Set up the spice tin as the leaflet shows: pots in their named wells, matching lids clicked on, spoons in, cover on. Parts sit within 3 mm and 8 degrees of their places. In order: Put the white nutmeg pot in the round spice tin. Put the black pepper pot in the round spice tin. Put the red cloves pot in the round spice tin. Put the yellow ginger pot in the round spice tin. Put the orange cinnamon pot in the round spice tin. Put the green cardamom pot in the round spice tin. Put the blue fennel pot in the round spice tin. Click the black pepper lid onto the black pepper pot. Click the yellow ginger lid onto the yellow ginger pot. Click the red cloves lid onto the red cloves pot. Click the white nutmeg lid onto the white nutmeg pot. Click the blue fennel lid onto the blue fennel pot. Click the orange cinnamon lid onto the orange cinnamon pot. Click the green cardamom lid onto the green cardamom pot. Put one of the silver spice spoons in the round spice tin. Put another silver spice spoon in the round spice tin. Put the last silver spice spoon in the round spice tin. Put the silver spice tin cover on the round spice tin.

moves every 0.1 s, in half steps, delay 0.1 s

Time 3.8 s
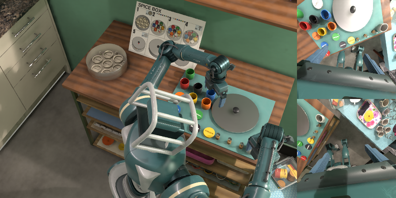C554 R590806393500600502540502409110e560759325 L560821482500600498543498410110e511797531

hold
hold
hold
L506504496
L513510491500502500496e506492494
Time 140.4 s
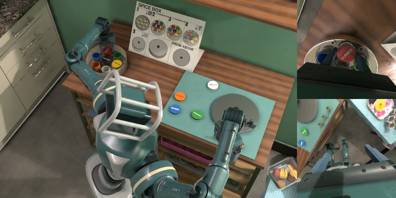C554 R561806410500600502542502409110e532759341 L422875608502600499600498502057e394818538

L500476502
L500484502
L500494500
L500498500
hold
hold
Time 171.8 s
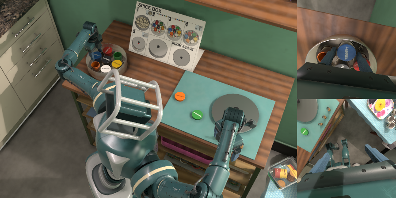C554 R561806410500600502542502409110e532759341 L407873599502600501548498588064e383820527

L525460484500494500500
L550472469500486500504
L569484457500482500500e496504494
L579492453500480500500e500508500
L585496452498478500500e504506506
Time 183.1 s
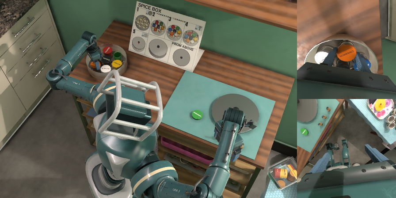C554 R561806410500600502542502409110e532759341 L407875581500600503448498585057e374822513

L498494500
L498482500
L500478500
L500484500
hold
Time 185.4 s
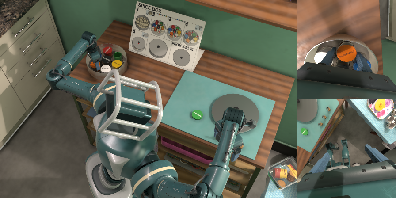C554 R561806410500600502542502409110e532759341 L406876581500600502448498585064e374822513

hold
hold
L500490500
L500480500
L500464500
L508454499
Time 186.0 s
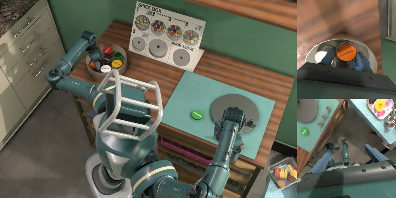C554 R561806410500600502542502409110e532758341 L406874581500600502448498585064e374821513

L532458492
L559470482e507498514
L583484476e514504525
L597494475500500500504e518502533
L600498473e523502539
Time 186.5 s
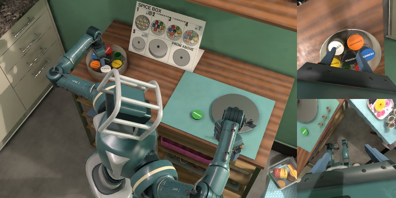C554 R561806410500600502542502409110e532758341 L418865578500600503448498585064e376819516

L600498473
L598498471
L596498469
L596498469
L598500469e548500555
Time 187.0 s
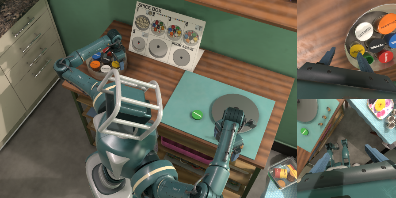C554 R561806410500600502542502409110e532758341 L447864570500600503448497585068e385818530

L596498469
L594496468
L594498460
L591502454
L589506450
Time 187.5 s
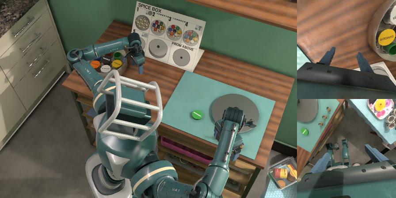C554 R561805410500600502542502409110e532759341 L473864560500600503448498585068e402817544

L587508446
L584508444
L582508442e584494534
L582508438e588494528
Re502498498 L582510434500500500504e594494524
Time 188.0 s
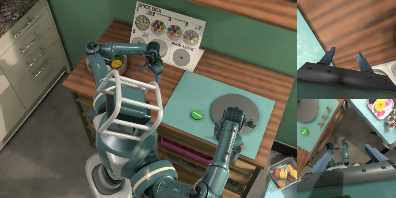C554 R561805410500600502542502409110e532758341 L496866545500600503448498585068e424816554

L582510432e599496517
L582506432e603496511
L580506431498500498497e598498503
L578508431
L576508431
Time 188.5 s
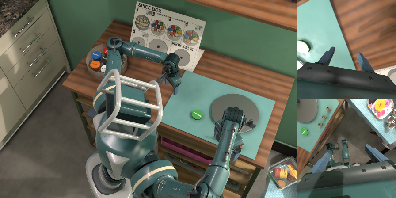C554 R561806410500600502542502409110e532758341 L516868528499600502448498585069e447815557

L573508429
L573508427
L573510429
L570510435500500500504e588500464
L562512442e576498463
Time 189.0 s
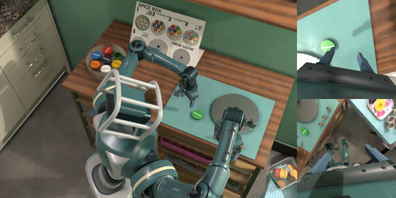C554 R561806410500600502542502409110e532758341 L538871507499600502448498585070e479816549

L549518455500500498497
L534524470
L517526485
L504522496
L498512500
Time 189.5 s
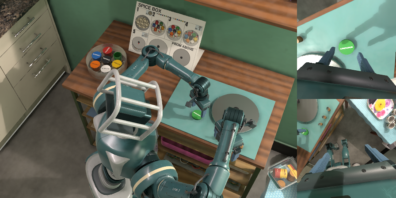C554 R561806410500600502542502409110e532759341 L548876498500600502448498585070e488819543

hold
hold
L500506500
L500514500500500500497
L498524498500500500507
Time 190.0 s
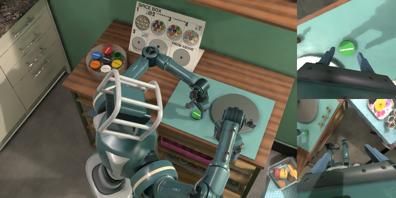C554 R561806410500600502542502409110e532759341 L548879498500600502448498585069e488820543

L496530498
L496528498
L498520500
hold
hold
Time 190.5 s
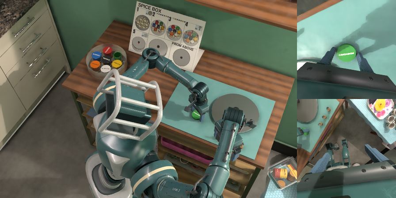C554 R561806410500600502542502409110e532759341 L547884498500600502448498585067e487822543

hold
L500500500500500500460
L500500500500500500460
L500500500500500500460
L500500500500500500460
L500500500500500500490
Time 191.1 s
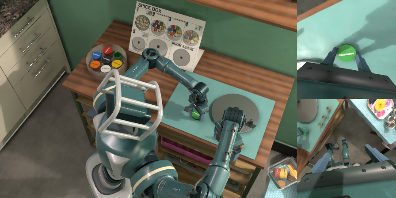C554 R561806410500600502542502409110e532759341 L547884498500600502448498585057e487822543

L500500500500500500490
L500500500500500500490
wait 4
L500492500
L500480502
L500464502
L500450500
L496436504
L489432515
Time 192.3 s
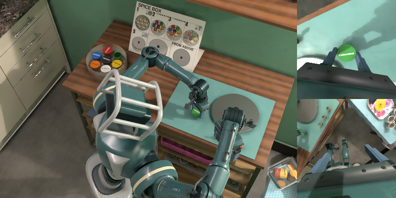C554 R561806410500600502542502409110e532759341 L547876498500600502448498585057e487818544

L466450538
L444474564
L433488575
L431492577
L431492577
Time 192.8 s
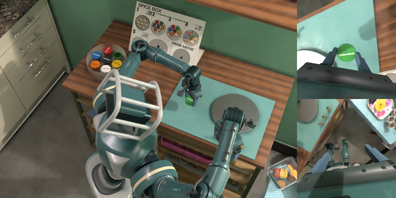C554 R561806410500600502542502409110e532759341 L536866510501600502448499585057e473815551

L431492577
L431492577
L431492581
L431494583
L431496581
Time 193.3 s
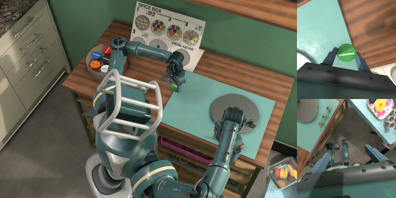C554 R561806410500600502542502409110e532759341 L518864531500600502448499585057e447815557

L429496577
L427496575
L427494573
L427494571
L426496569
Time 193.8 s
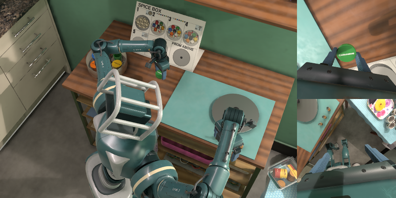C554 R561806410500600502542502409110e532759341 L498862552500600502448499585057e423816554

L424498567
L422500563e442506474
Re498504502 L422502559e446510472
L420502560
L418502560
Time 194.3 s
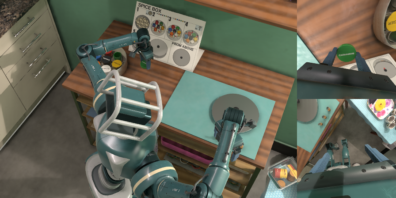C554 R561806410500600502542502409110e532759341 L475862572500600502448499585057e403817545

L416504560
Re500498500 L418504562e468506476
L416504564e475508480
L418502562
L424502555
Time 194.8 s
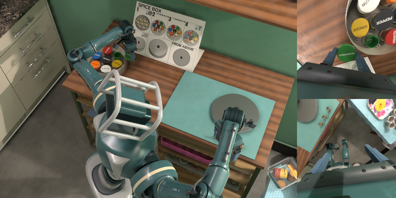C554 R561806410500600502542502409110e532759341 L455863587500600502448499585057e396818540

L431504551
L445510540
L460518529
L479522517
L494520506
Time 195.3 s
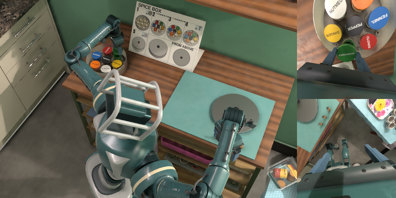C554 R561806410500600502542502409110e532759341 L438865599500600502448499585057e393817538

L500512500
hold
hold
hold
L502506500
L502512498
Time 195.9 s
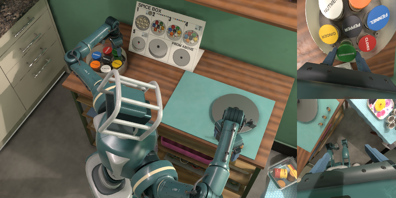C554 R561806410500600502542502409110e532759341 L437868600500600502448498585057e393817538

L502514498
L500514500
L500516500
L500514500e502508500
L500512500
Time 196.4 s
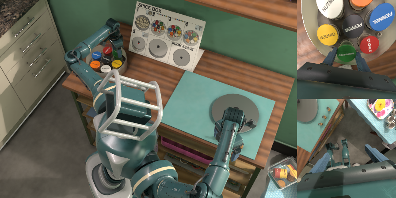C554 R561806410500600502542502409110e532759341 L438872599500600502448498585057e393818538

L500512500
L500512500
L500510500
L500510500
L500510500
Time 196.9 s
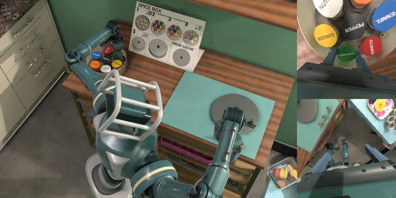C554 R561806410500600502542502409110e532759341 L438875599500600502448498585057e393818538

L500512500
L500516500
L500518500
L500518500
hold
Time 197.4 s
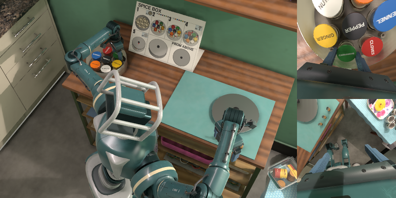C554 R561806409500600502542502409110e532759341 L438876599500600503448498585057e393818538

hold
L500512500
L500506500
L500496500
L500484500
L500480500
L500484500
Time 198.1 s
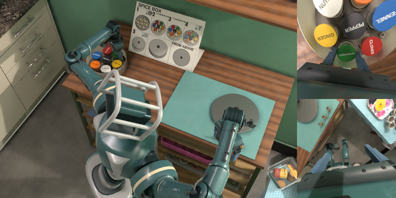C554 R561806410500600502542502409110e532759341 L438874599500600502448498585057e393818538

L500492500
hold
hold
L500504500
L500508500
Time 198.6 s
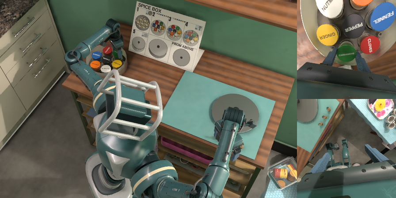C554 R561806410500600502542502409110e532759341 L438872599500600502448498585057e393818538

L500510500
L500510500
L500512500
L500510500
L500510500
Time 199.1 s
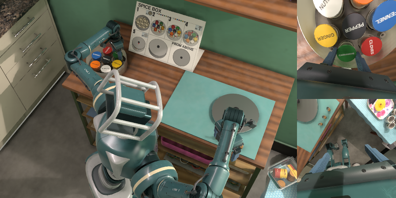C554 R561806410500600502542502409110e532759341 L437875599500600502448498585057e393817538

L500508500
hold
hold
L500506500500500500514
L500506500500500500507
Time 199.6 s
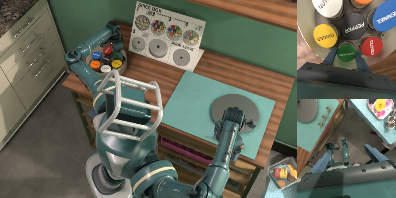C554 R561806410500600502542502409110e532759341 L438876599500600502448498585062e393817538

L500504500
hold
hold
hold
L500492500
L500480500
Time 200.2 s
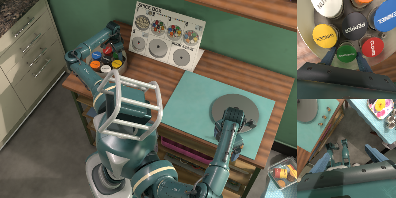C554 R561806410500600502542502409110e532759341 L438876599500600502448498585064e393817538

L498464500
L502454498500502500497e502506500
L523456482500506500500
L550464465500510500493
L569478447500514502500
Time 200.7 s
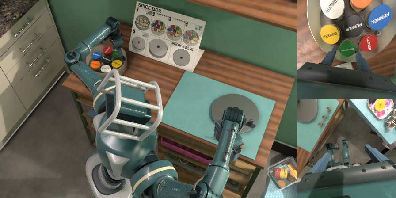C554 R561805410500600502542502409110e532759341 L439867598501600503449498586061e393818538

L578490437498518502496
L582496434498520500500
L582494438500520498496
L584492440500518500500
L586492440498518500496
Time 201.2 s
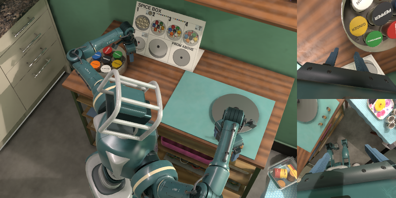C554 R561806410500600502542502409110e532759341 L462863580500600503466497594048e399816542

L586494440498520500500
L582494440500520500496
L580494437500518498500
L580496435500518498500
L578496435498518500500
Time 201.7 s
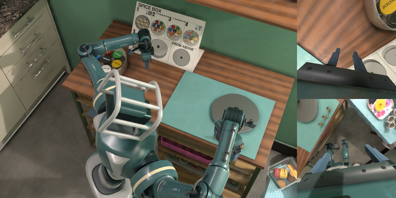C554 R561806410500600502542502409110e532759341 L485861563501600503483498598040e413816550

L578496433498516500495
Re500500502 L575498427500516500500e574492523
L575500423500516500500
L575498423500516498500
L573500421500516498500
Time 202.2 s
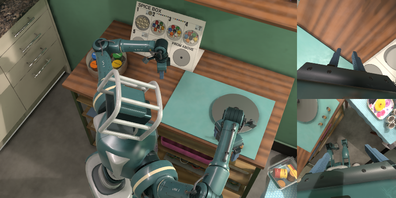C554 R561806410500600502542502409110e532759341 L504861546500600502497498600035e429815555

L573500421500516500500
L571500421498514500497
L569502419498514500500e596492492
L567504419500514498500e593492486
L565504419500514498500e595494478
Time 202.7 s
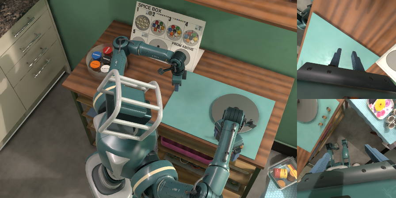C554 R561805410500600502542502409110e532758341 L525861522501600502513498599032e460813555

L565506419500514500500e594496472
L565504419500514500500
L563504420500514498503
L563504420498514498500
L561500420498514500494
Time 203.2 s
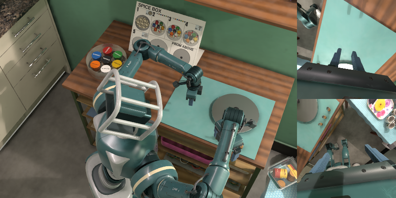C554 R561806410500600502542502409110e532758341 L540862502501600502524498597035e481812548

L559500420500514500500
L561502418500514498493
L563504418500514498500
L563502420500514498500
L559500424500514498500
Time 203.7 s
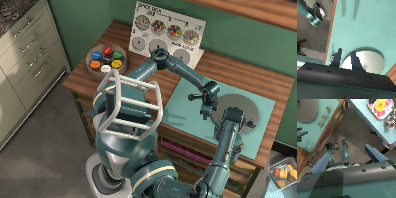C554 R561806410500600502542502409110e532758341 L559863478501600501538498593028e505812527

L554502432500512498500
L543510447500508500500
L530520462500506500500
L515522481
L504520496
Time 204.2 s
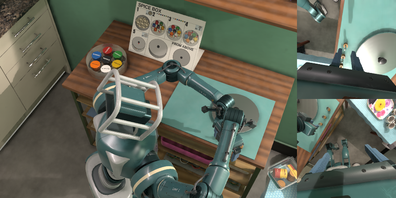C554 R561806410500600502542502409110e532758341 L570866463501600502546498589028e514814512

L500512500
hold
L500500500
hold
L500500502500500500496
L500506500
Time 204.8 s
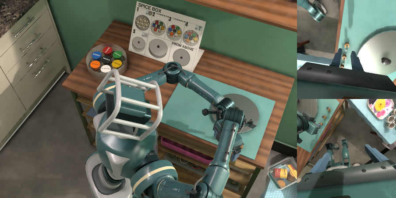C554 R561806410500600502542502409110e532758341 L570868463501600501546498589028e514815513

L502514500500500500494
L502524498
L502530498
L500526500
L500518502
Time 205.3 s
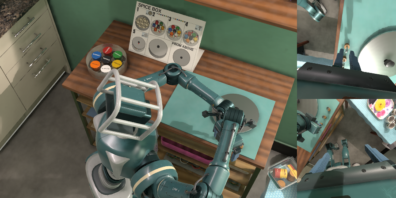C554 R561806410500600502542502409110e532758341 L571873462501600501546498589019e514818512

hold
L500502500500500500503
hold
L500500500500500500496
hold
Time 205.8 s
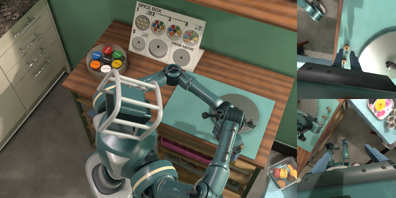C554 R561806410500600502542502409110e532758341 L571875463501600501546498589022e514818512

hold
hold
L500500500500500500482
hold
hold
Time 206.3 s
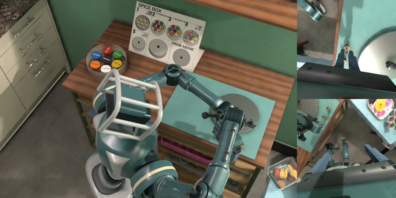C554 R561806410500600502542502409110e532758341 L571875463501600502546498589006e514818512

hold
hold
hold
L500494500
L500484500
L500472500
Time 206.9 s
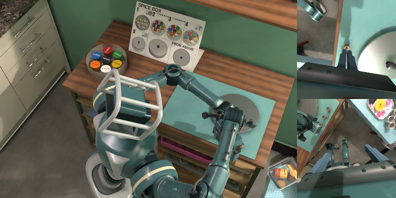C554 R561806410500600502542502409110e532758341 L571874463501600501546498589005e514818512

L500466502
L500462502
L500464498
L500472498
L500482500
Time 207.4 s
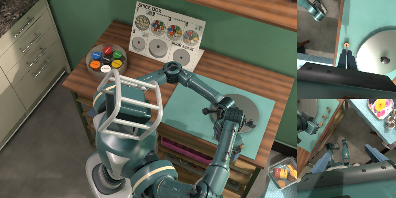C554 R561806410500600502542502409110e532758341 L571866463501600501546498589005e514814512

L500492500
hold
hold
L495498508
L487498517
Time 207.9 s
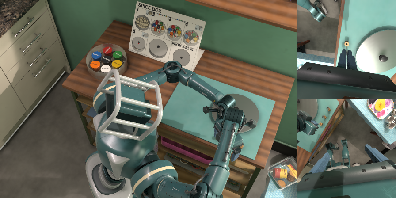C554 R561806410500600502542502409110e532758341 L571863463501600502546498589005e514812513

L478498530
L469498540
L459498553
L452498563
L445496572500502500500
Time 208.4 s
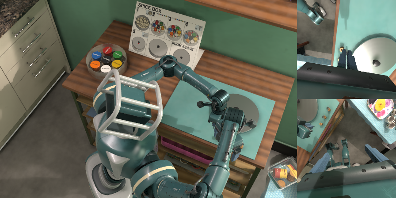C554 R561806410500600502542502409110e532758341 L562863473502600501546498589005e506812526

L441494578
L439494582
L437494582e424494563
L435494583e420494558
L435492581e417498552
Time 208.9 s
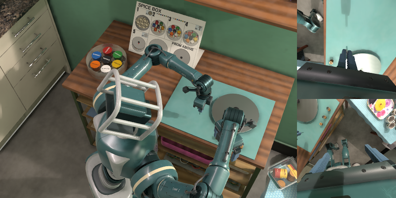C554 R561806410500600502542502409110e532759341 L546861495503600501547498588005e486812545

L433492581500502502500e413500546
L433494583
L433498581
L435494577
L433494577
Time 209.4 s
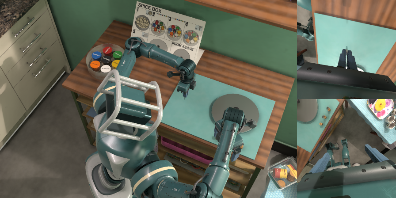C554 R561806410500600502542502409110e532759341 L530860515502600501547498588005e465812554

L431494577
L429494575
L427494575
L425496575
L427498575
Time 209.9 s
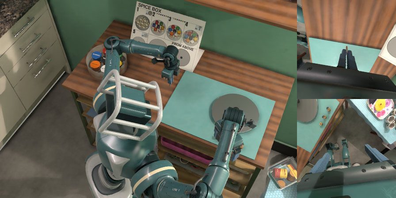C554 R561806410500600502542502409110e532759341 L509858537502600501547498588005e434815556

L427500571
L424500569
L422498567500502502500
L420498567
L420498565
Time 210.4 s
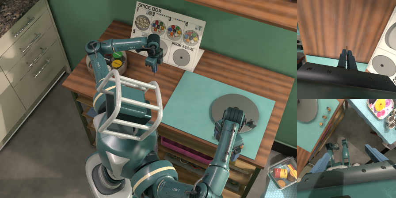C554 R561806410500600502542502409110e532759341 L488857556502600501548499588005e412816550

L420498567
L420498565e446508470
Re498502502 L418498564e452512469
L418496560
L416498556
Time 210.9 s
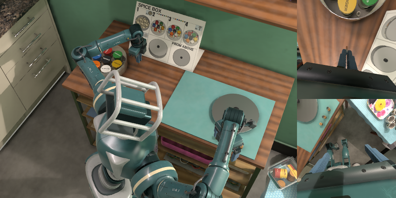C554 R561806410500600502542502409110e532759341 L466857574502600501548499588005e398818542

L414500556
Re500498500 L412500556e470506474
L410500556e476508478
L411500554e481504483
L413502554e487500489
